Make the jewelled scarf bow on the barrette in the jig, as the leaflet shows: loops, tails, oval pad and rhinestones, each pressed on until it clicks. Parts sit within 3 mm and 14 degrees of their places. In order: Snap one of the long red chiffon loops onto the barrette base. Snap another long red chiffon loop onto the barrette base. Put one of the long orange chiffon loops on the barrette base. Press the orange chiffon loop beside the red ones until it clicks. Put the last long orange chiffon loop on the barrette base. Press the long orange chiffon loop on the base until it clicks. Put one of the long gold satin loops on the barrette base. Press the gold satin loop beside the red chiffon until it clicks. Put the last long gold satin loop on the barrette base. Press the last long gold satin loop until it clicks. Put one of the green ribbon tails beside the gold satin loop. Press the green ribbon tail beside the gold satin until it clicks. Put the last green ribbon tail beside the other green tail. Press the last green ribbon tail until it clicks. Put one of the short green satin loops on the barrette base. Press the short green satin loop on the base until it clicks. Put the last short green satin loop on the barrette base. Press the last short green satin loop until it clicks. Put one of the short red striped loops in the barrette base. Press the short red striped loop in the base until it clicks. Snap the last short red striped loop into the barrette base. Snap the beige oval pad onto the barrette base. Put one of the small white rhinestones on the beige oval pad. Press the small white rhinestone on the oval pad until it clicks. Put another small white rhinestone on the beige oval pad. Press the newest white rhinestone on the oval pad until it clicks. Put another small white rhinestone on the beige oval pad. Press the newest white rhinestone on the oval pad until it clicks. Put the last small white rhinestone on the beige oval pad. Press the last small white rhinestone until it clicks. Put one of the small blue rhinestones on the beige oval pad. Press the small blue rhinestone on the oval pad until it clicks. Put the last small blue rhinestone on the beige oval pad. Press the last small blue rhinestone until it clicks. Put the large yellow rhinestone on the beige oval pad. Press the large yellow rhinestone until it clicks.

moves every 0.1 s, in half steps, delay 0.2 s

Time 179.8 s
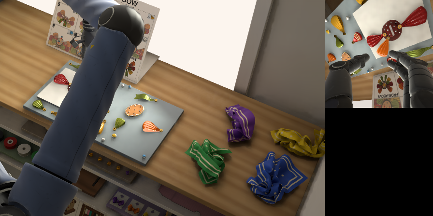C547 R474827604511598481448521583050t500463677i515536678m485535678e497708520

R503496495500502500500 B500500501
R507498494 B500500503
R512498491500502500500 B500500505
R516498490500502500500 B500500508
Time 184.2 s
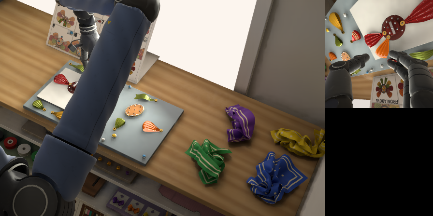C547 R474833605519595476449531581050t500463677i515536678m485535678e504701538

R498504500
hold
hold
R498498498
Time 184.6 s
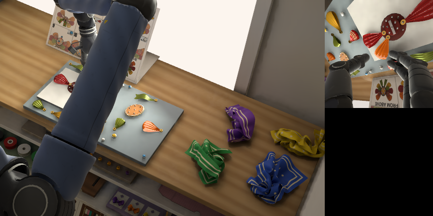C547 R474835605519595476450531581050t500463677i515536678m485535678e503702539

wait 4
R496496499
R494496499
hold
hold
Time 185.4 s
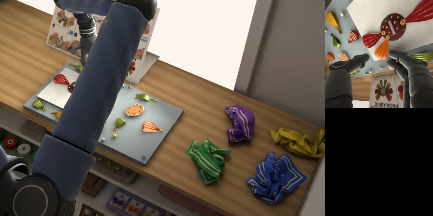C547 R474835605519595476450531581050t500463677i515536678m485535678e503701539

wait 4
Ri500498500
hold
hold
Ri500498500
hold
hold
Ri500498500
hold
hold
hold
Ri500499501
hold
Ri500498500
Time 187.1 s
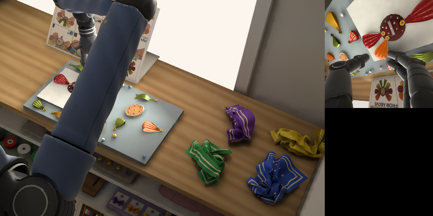C547 R474835605519595476450531581048t500463677i515531678m485535678e503702539

Ri500498500
Ri500497500
Ri500498500
Ri500497500
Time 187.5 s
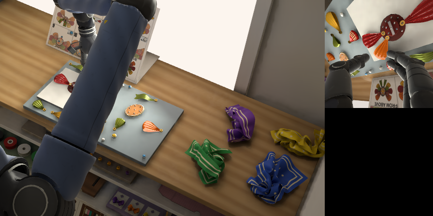C547 R474835605519595476450531581047t500463677i515529679m485535678e503702539

hold
hold
hold
R498490500t500499499i500511499m500501499
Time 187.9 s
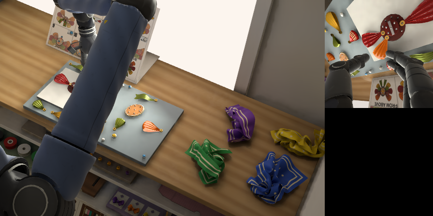C547 R473835605519595476450531581046t500463677i515527679m485535678e503702539

R498482498i500513499m500501500
R494474493503500495500t500499500i500509499
R491474486508500492500i500502500m500501500
R487482476513498487500e491474486
R487490468515498482500
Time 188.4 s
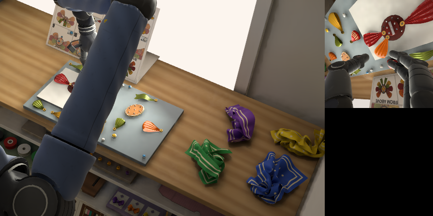C547 R473831605521595478450530581053t500462677i515538678m485536678e503698537

R484494465516500482500
R484498467516500482500
R486506474511500487500
R488512484507500492500
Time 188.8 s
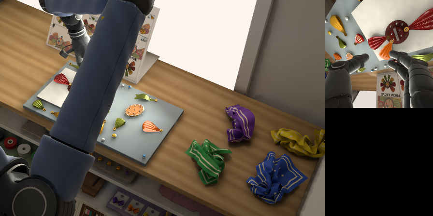C547 R471829598533594489453526584053t500462677i515537678m485537678e501692534

R492512493503500495500
R493510495
hold
hold
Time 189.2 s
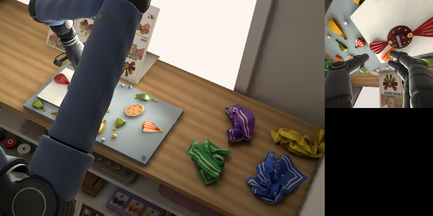C547 R469832596538592493455525586053t500462677i515537678m485537678e499693535

R498496500
hold
hold
R498498498
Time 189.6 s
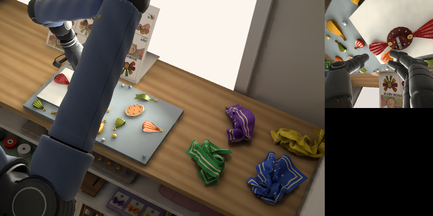C547 R469832595538592493455525586053t500462677i515537678m485537678e499693535

hold
R498502498
R498506498
R498506500
R498506500
Re493504506
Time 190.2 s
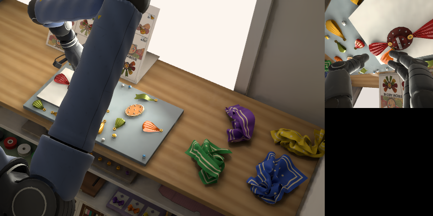C547 R469833595538592493455525586052t500462677i515536678m485537678e499694535

R500504498
R500504498i500504501
Ri500504502
Ri500505502
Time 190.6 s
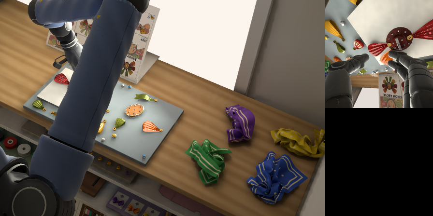C547 R469834596538592494454525586051t500462677i515534677m485537678e499693535

Ri500506502
hold
Ri500507502
R500500498498498498500t500501500i500504502
R500486498498492498500m500499500
R499470496496486499500i500504502
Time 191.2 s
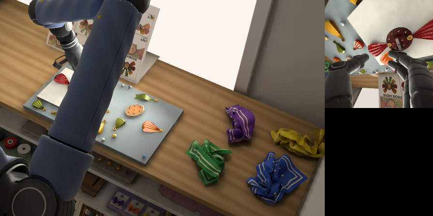C547 R469834595537592494454524585051t500462677i515534677m485537678e499693535

R507462492496476501500i500501500
R513464487495468503500i500499499
R522476481493464504500i500498499e526472468
R526490478493462504500
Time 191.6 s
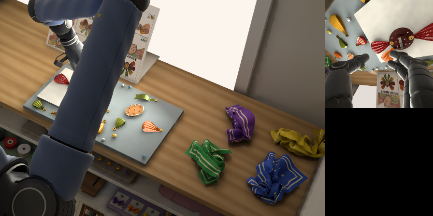C547 R471828595538593496443526577052t500462677i515537679m485536678e501688530

R526496478493462504500
R526496478493462504500
R524496480493464504500
R526494480493464504500e534486468
